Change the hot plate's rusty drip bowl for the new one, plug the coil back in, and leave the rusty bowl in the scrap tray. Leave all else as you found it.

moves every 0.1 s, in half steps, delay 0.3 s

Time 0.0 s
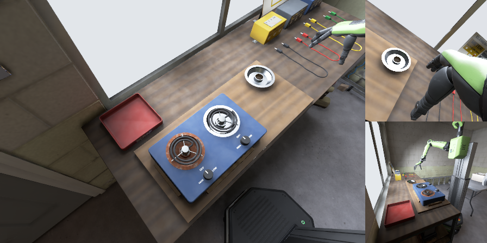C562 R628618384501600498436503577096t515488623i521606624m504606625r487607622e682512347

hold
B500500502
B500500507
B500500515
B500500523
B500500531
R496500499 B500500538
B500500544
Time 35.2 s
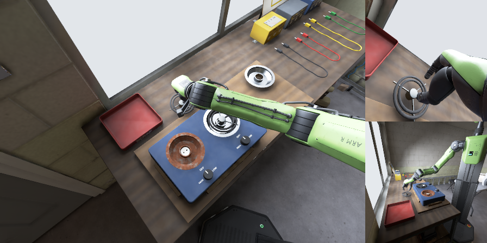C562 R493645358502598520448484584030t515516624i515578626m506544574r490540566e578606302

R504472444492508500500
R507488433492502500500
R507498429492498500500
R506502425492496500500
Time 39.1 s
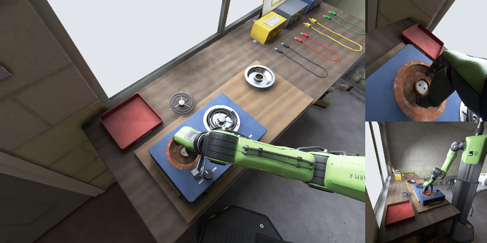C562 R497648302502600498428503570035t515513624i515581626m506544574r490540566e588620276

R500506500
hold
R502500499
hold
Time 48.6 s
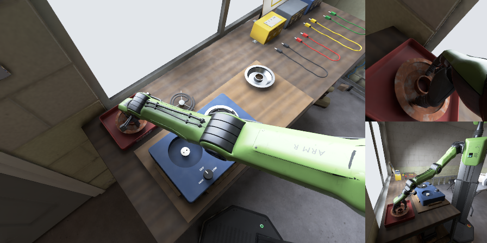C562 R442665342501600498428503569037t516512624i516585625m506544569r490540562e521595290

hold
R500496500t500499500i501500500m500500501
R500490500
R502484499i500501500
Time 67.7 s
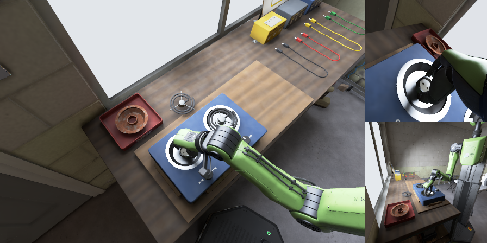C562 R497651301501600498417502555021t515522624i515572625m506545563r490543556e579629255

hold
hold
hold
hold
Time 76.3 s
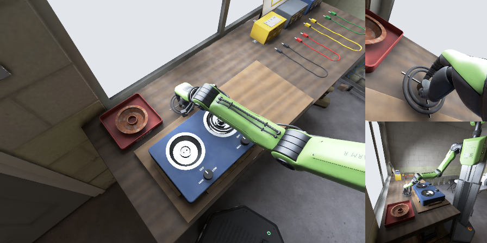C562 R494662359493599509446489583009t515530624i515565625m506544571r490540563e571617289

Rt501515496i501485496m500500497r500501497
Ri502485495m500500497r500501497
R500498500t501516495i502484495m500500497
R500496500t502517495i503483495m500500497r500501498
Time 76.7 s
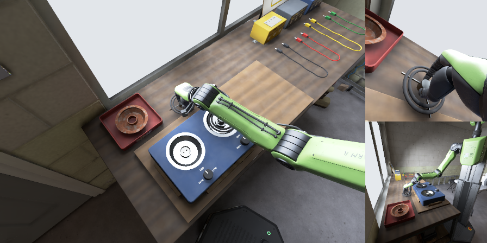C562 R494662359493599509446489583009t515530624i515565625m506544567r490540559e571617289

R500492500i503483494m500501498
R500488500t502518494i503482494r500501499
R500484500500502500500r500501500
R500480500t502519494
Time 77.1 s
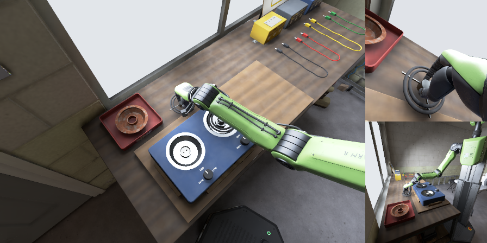C562 R494661359494599509446489583009t515530624i516564625m507544563r490542556e571617289

R500472500498504499500t502521493i503480493
R500464500498504499500t502524491i503477491
R500458500497506497500t503526490i504475490
R502452499495508497500t503527489i505474489
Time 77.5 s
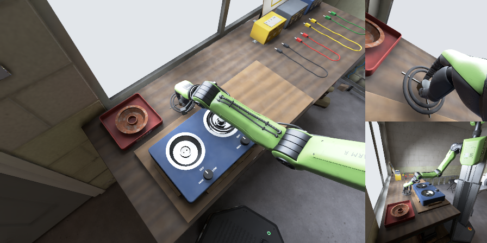C562 R494657360494599508447490584009t515530624i516564625m506545563r490543556e571617290

R499444498495508497500
R499436498495508497500t503526490
R503432495494510495500
R513434488493512496500
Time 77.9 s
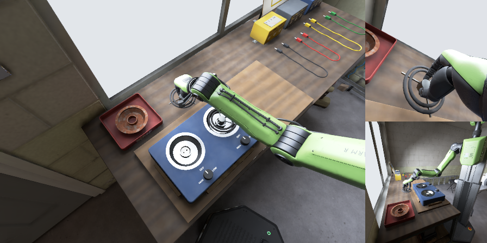C562 R495649360496600506451493587008t515531624i516564625m507545563r490543556e571615292

R526446475493512496500
R539464463493512498500
R548482452495512497500
R553490448495512497500
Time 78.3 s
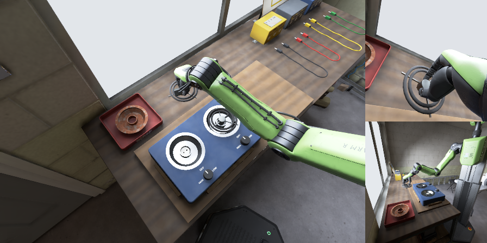C562 R497634357499600502459498591008t515531624i516564625m507545563r490543556e569613295

R556496449495512497500
R556500451498510499500
R556502451498508499500
R556500449499508498500
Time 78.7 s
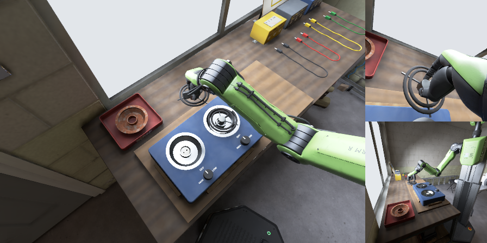C562 R508632347500600498467502594008t515531624i516564625m507545563r490543556e578616292

R554500450499506498500
R550502451500506500500
R547504454
R542504460499504498500
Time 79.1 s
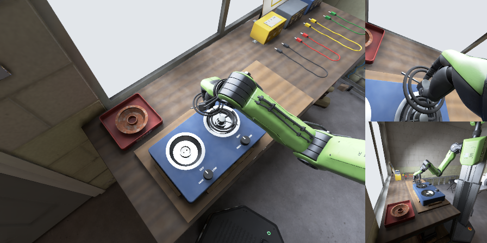C562 R518632338500600498472502596008t515531624i516564625m507545563r490543556e587618290

R536504466
R529502472500502500500
R525502473500502500500
R520500477
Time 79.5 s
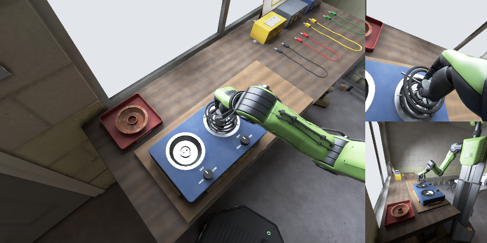C562 R529633329500600498475502597008t515531624i516564625m507545563r490543556e601619286

R516498483
R509498489
R504498493
R501498498
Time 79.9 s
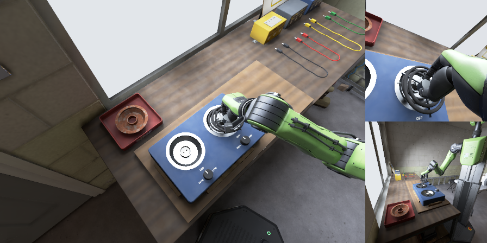C562 R533633324500600498476502597008t515531624i516564625m507545563r490543556e606619284

hold
hold
B500500504
B500500517
B500500535
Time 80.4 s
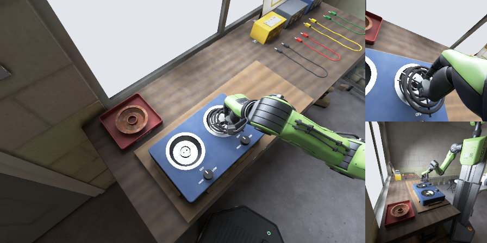C562 R534633324500600498476502597008t515531624i516564625m507545563r490543556e607619284

R496498499 B500500552
R495498497 B500500562
B500500567
R499500498 B500500565
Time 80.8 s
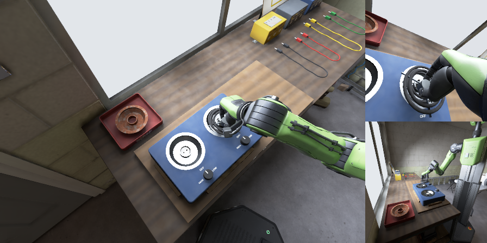C562 R527633320500600498469502595008t515531624i516564625m507545563r490543556e600619286

B500500557
B500500544
Rt504526490 B500500527
R502498499
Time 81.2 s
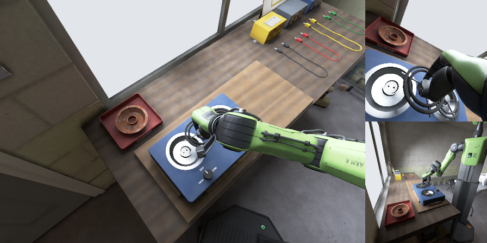C562 R505633308501600498452502588008t515531624i516564625m507545563r490543556e583619288

R504498501500502500500
hold
hold
hold
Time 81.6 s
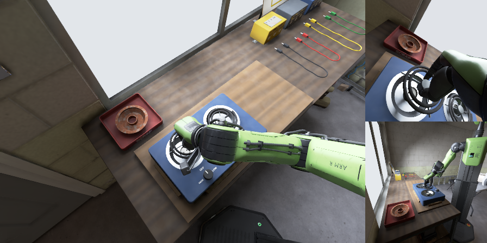C562 R498633303501600498446502584008t516531624i516564625m507545563r490543556e579619288

R499502498500498500500
R499504498500496500500
R497508497500494500500
R495512497500492500500
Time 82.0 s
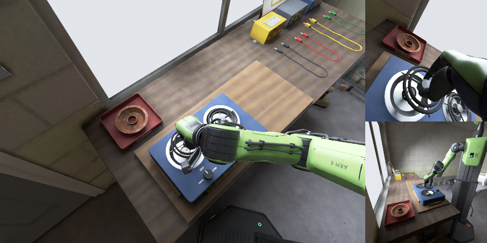C562 R498633303501600498447502585008t516531624i516564625m507545563r490543556e580619288

R496518495500490500500
R498520494500490500500
R498522494499490498500
R499520496499490498500
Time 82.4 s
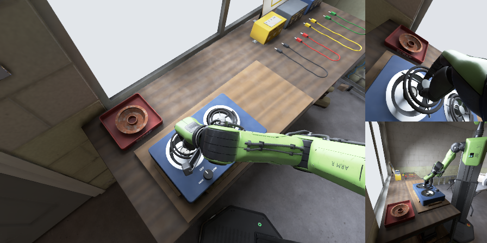C562 R498635303501600499443502582008t516531624i516564625m507545563r490543556e581619287

R497518497500492500500
R499516498500494500500
R499514498500496500500
R500510500
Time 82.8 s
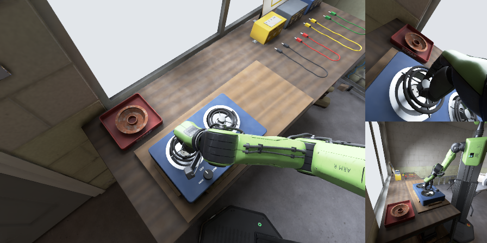C562 R497639302502600499438502578008t516531624i516564625m507545563r490543556e583620285

R500506500
R500504500500498500500
hold
R499500498
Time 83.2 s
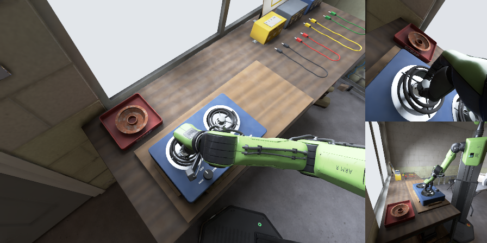C562 R497642302502600499436502577008t516531624i516564625m507545563r490543556e585620285

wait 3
R500500500
R500502500
R500504500
R500506500e500508500
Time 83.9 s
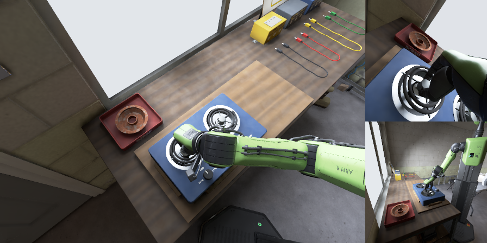C562 R497643301502600499435502576008t516531624i516564625m507545563r490543556e585620285

R501506498e500512500
R500508500e500512500
R500508500e500510500
R500508500e500510500
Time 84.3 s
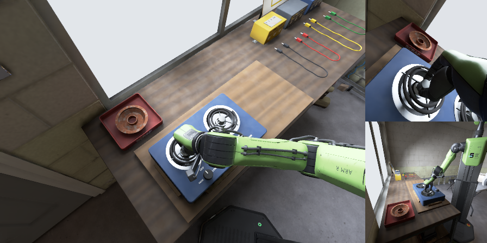C562 R497644301502600499435502576008t516531624i516564625m507545563r490543556e585621285

R500506500e500510500
R500504500e500508500
R500504500e500506500
R500504500e500504500
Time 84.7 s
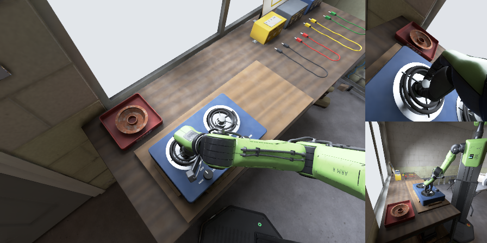C562 R497646301502600499435502576008t516531624i516564625m507545563r490543556e585623285

hold
hold
R500504500
R500504500500498500500
R500506500
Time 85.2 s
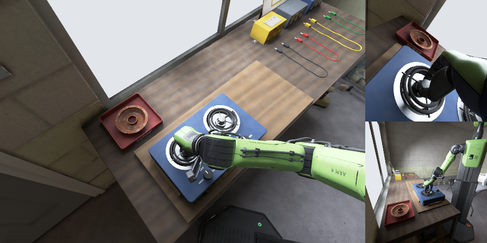C562 R497646301502600499435502576008t516531624i516564625m507545563r490543556e585624285

hold
hold
hold
R501508502
hold
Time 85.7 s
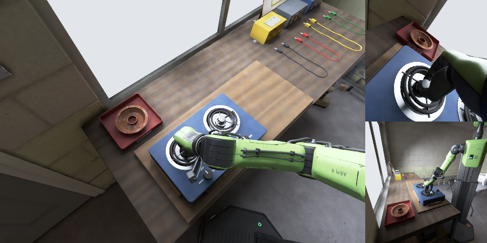C562 R497646301502600499434502575008t516531624i516564625m507545563r490543556e585624285

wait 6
R500506500
R500504500
R501502502
R501502502500502500500
R501500502
hold
hold
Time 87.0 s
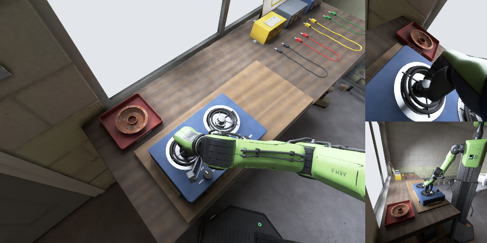C562 R497646301502600499435502576008t516531624i516564625m507545563r490543556e585624285

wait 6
R500498500500502500500
hold
R500496500
hold
hold
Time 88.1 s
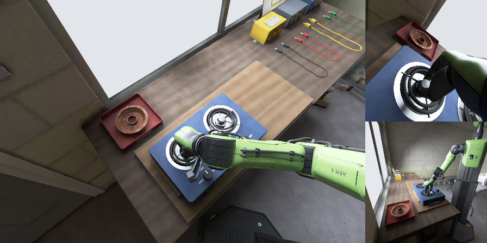C562 R497646301502600499435502576008t516531624i516564625m507545563r490543556e585624285

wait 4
Rt502527489
hold
hold
R500498500
hold
hold
hold
Rt501517495i502484495
Rt500503499i500497499
R500500500t500499500i500501500
Rt500498500i500502500
R502500499t500498500i500502500
hold
Ri500501500
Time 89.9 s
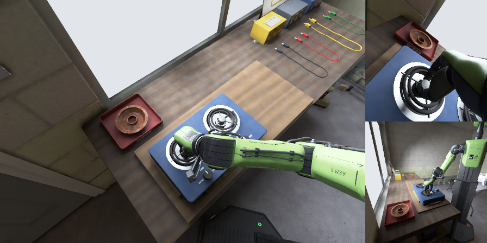C562 R497646301502600499436502576012t516528624i516566625m507545563r490543556e585624285

hold
Rt500498500m500499502r500499502
Rt499498500i499500500m500499506r500499505
Rt499499500r500498506
R499498498m500500506r500498506
R499496498m500500505r500499505
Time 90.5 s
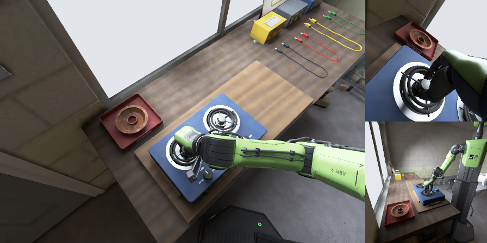C562 R497646301502600499436502576014t516526624i516568625m507544564r490543557e585624285

R498494499m500500505
R498492499500502500500m500500502
R499490498m500500501
R500488500500504500500
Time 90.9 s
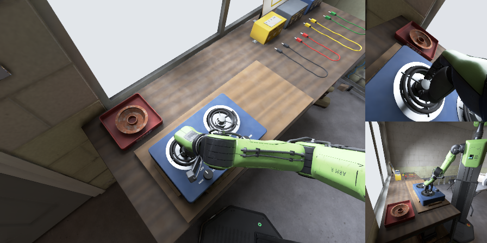C562 R497646301502600499436502577015t515525624i515568625m507543572r490540565e585624285

R500486500
R500484500500504500500
R500484500
R500482500500504500500
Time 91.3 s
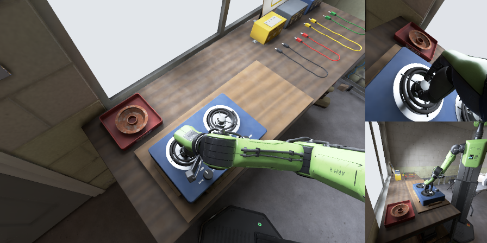C562 R497644301502600499437502578015t515525624i515568625m507543574r490540566e584624285

R500482500500504500500t500493500i500507500
R500482500500504500500t500485500i500516500
R502484499t500478500i500522500
R502486499500504500500t500475500i500525500
